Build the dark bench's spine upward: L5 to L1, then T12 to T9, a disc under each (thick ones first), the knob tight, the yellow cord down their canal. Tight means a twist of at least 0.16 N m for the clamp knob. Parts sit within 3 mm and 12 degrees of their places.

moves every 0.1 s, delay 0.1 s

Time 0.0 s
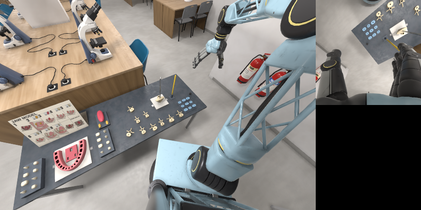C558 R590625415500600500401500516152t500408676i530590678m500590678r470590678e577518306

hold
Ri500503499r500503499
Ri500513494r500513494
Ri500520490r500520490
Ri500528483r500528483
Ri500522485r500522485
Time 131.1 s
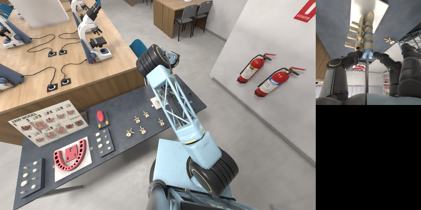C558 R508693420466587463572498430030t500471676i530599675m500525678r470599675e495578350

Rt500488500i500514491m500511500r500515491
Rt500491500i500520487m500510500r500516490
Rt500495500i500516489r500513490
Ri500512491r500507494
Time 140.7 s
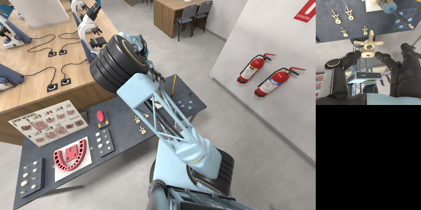C558 R489650399529589466590486540037t500468675i530598676m500529677r470599675e478553315

R526494543498490499500e509520533
R526505538497490498500
R522510527497493498500
R516510516498496499500
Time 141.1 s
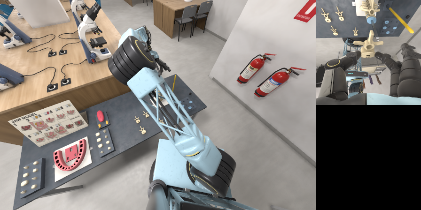C558 R501649417537587466583486554037t500468675i530598676m500529677r470599675e482561328

R510507507
R506504504500499500500
hold
hold
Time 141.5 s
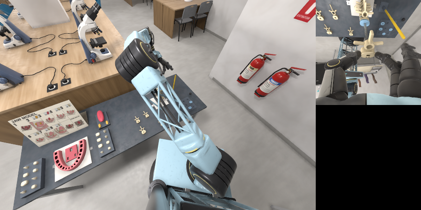C558 R504651420537586466582486555037t500468675i530598676m500529677r470599675e483563331

hold
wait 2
R500500500501499500500
R501500501
R501501500
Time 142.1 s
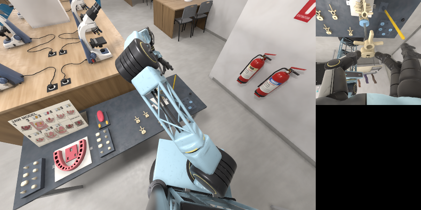C558 R504651420538587467582486556037t500468675i530598676m500529677r470599675e483563330

R501503500
R500506500
R500508500
R500509500
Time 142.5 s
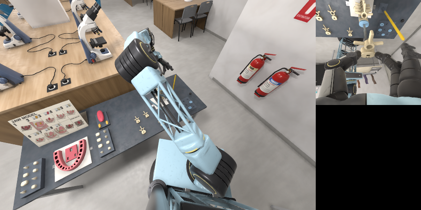C558 R504653420538587467582485556037t500468675i530598676m500529677r470599675e482564331

R500509500
R501508500
R501508501
R501505500
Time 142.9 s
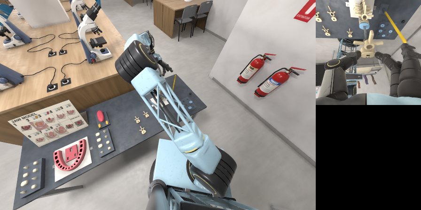C558 R504657420538587467582486556037t500468675i530598676m500529677r470599675e482566332

R500502500
R500500500
hold
hold
R500506500
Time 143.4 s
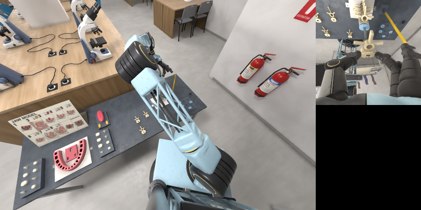C558 R504658420538587467582485556037t500468675i530598676m500529677r470599675e482566332

R500512500
R500519500499500499500
R500524500
R500531501499500499500e493519508
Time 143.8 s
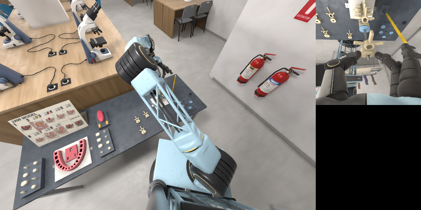C558 R504666420539586467581485556037t500468675i530598676m500529677r470599675e480570334

R501533500e492520508
R501535500
R501533499
R501527499
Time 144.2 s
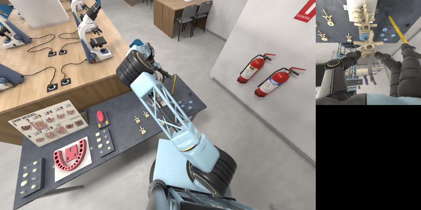C558 R504681420539585466581485556037t500468675i530598676m500529677r470599675e478578337

R500521500
R500513500500500500500
R500507500
hold
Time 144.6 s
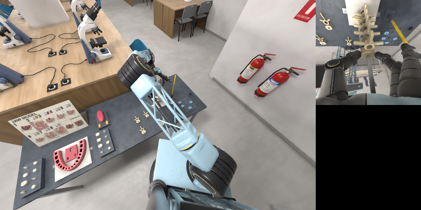C558 R504687420539585465581485556037t500468675i530598676m500529677r470599675e477581338

hold
hold
Rt500510497m500486496r500499500
Rt500503499m500495499
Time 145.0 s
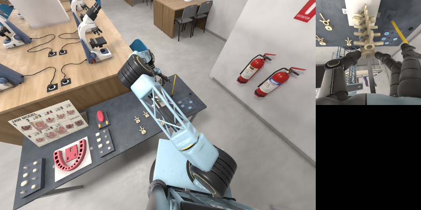C558 R504687420539585466581485556038t500468675i530598676m500529677r470598675e477581338

R501499500t500499500m500501500r500501500
Rr500501500
Rt500499500
Rm500501500
Rt500497500m500503500
Rt500493500i500509495m500508500r500508495
Rt500488500i500515491m500510500r500514491
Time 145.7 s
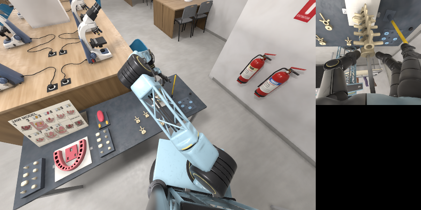C558 R504687420539585466581485556050t500462675i530602673m500535677r470603673e477581338

Rt500492500i500519487r500519487
Ri500517488r500516489
R499499500i500512490m500502501r500512491
R498495504i500507494r500507494
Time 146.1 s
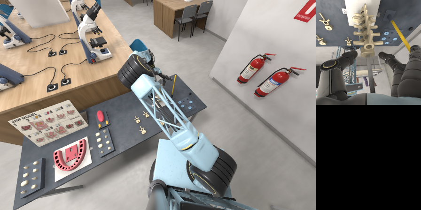C558 R504687420539585466581485556062t500456675i530621660m500541678r470622659e477581338

R496489508i500503497
R497480507501498501500i500503497r500503497
R500473501502496502500r500505496e500481488
R508469486504493504500e493467472
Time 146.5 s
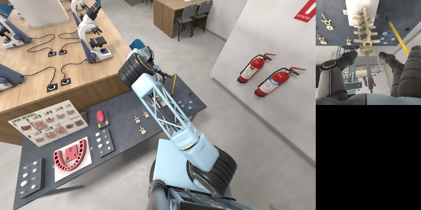C558 R503679422539586468580485558062t500456675i530619662m500542678r470622660e478577336

R516471472505490505500i500503497r500503497e494454459
R523477464505488505500i500503497
R529486461505487506500i500503497
R533496462505487507500i500503497
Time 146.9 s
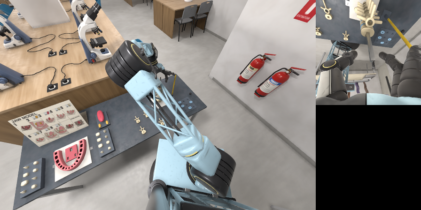C558 R514670407534592483568488572062t500456675i530616664m500542678r470625657e479555319

R536507464504486507500i500504496
R538518469504485507500
R538528476503486507500i500506495
R536534484502487506500
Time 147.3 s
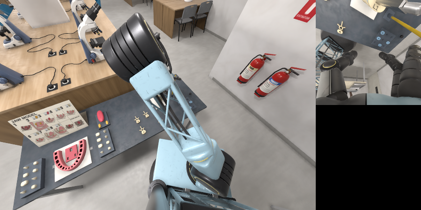C558 R530679395526596494553491584062t500456675i530616664m500542678r470625657e491540312

R535537491501488506500e525495520
R533538495501488506500i500505496
R533537498501489506500i500505496e527504529
R533536501501490505500i500505496e522511531
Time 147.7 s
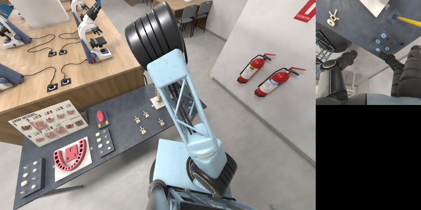C558 R543694394520598499539494592062t500456675i530620661m500542678r470625657e502540322

R534537504500489505500i500504496e520517534
R536538507500488506500i500503497e523521537
R539537507500487506500e528522538
R540536506500487506500e531522538
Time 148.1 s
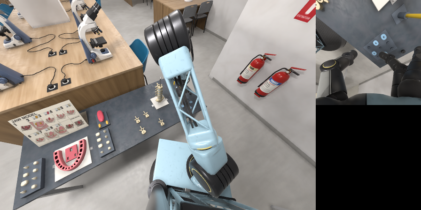C558 R560712396511599500519497598062t500456675i530624657m500542678r470625657e511549338

R540536506500487506500e532525537
R540536506500487506500e531529536
R541533506499487505500e531530533
R539530506499487505500e538526529
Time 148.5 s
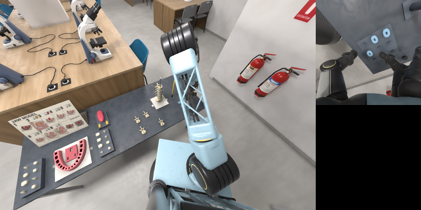C558 R577727399504600500499500600062t500456675i530625657m500542678r470625657e523562354

R534528503499489504500
R526524501500492503500
R516516501500496501500
R508510501500498501500
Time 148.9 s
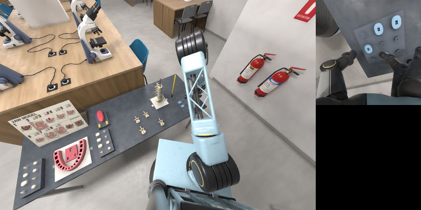C558 R587737400500600499489502599062t500456675i530625657m500542678r470625657e537570362

hold
R501501500501500500500
hold
hold
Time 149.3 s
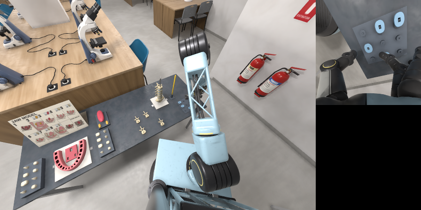C558 R587737400500600499489501599062t500456675i530625657m500542678r470625657e539570363

hold
R500504500t500503501m500496500
R500509500t500506501m500493500
R501513500t500510501m500495500
R500515500t500505500m500494500
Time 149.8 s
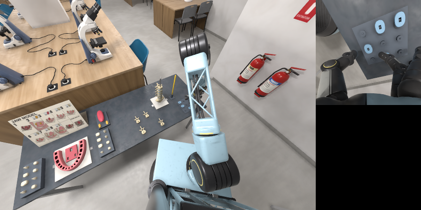C558 R588740400500600499489501599055t500459676i530625657m500537678r470625657e540572364

R499516499t500506500m500494500e500513507
R500515500t500503499m500496499r500499501e500512506
R500511501t500508498i500496504m500490497r500495504e502508504
R500507500t500502500i500501500m500498500r500500501e502505503
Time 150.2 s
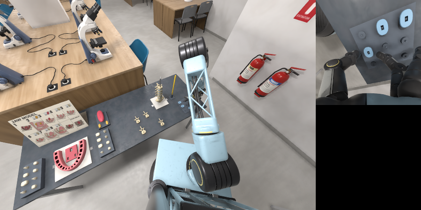C558 R587747400500600499489501599040t500466676i530624657m500530677r470624658e541577367

Rt500505499i500497502m500493499r500498502e502502501
Rt500499501i500501499m500504502r500503498
Ri500502498m500503501
Ri500503497
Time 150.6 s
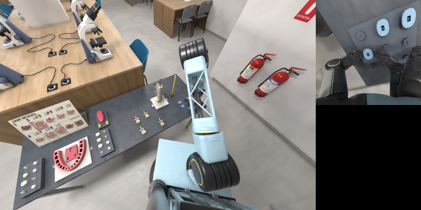C558 R587748400500600499489501599038t500468676i530621660m500529678r470624657e541578367

Ri500505496
Rt500499500
hold
R500500500
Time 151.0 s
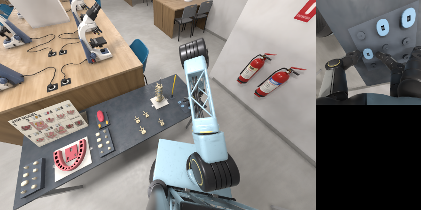C558 R587748400500600499489501599040t500467676i530623658m500530678r470625657e541578367

Rt500502500i500502498m500498500
R500501500t500506500m500494500
Rt500509500m500491500
Rt500511500i500502498m500489500
Rt500503499i500502498m500496499
Rt500506498i500499501m500489496r500497503
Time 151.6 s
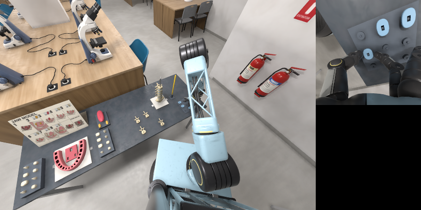C558 R587748400500600500489500599026t500474677i530622659m500524679r470625657e541578367

Rt500511495i500496504m500482492r500493506
R500497499t500513495i500492506m500480492r500492507
R500492499t500514495i500491507m500480493r500492506
R500484500i500492506r500492506
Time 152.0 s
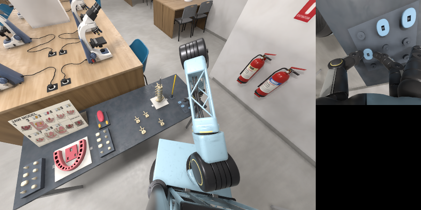C558 R587746399500600499489501599024t500475675i530615665m500522677r470617664e541577366

R500477501t500513496i500492505r500492506
R500473501i500493504r500492505
R500475500i500494504r500493505
R500482500i500493504
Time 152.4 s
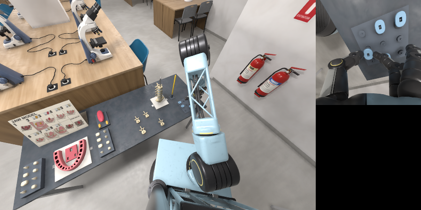C558 R587737400500600500489500599023t500475675i530606671m500522678r470608670e539569362

R500489500r500496502
Ri500497501r500501499
Ri500497501r500502499
Ri500497501r500498501
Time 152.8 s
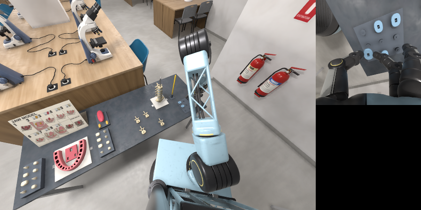C558 R587733400500600500489500599023t500475675i530601674m500522678r470605672e538567361

Ri500495502r500497502
Ri500496502r500499501
Rr500499500
R499498500i500498501r500501499
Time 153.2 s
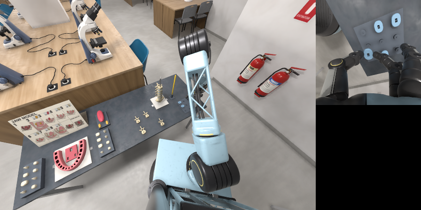C558 R587733400500600499489501599023t500475675i530596676m500522678r470605672e538567361

R493490499
R486480499500501499500r500497501e479488489
R480470499e471482482
R475463499500500499500e470476476
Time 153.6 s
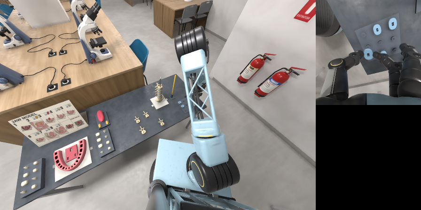C558 R581723399501600500489500599023t500476675i530594676m500522678r470601674e531562356

R474457497r500495502e471472471
R474454496
R473454495t500512496r500495502
R473454495499500499500
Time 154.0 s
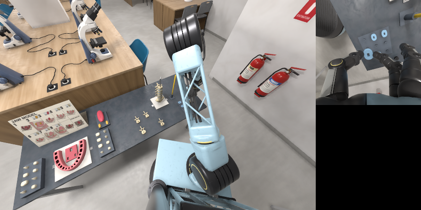C558 R571706398501600500489500599023t500476675i530594676m500522678r470596675e520548342

R471454494e473475463
R469455494e475477462
R468456496e479478462
R468456499500501500500e482480463
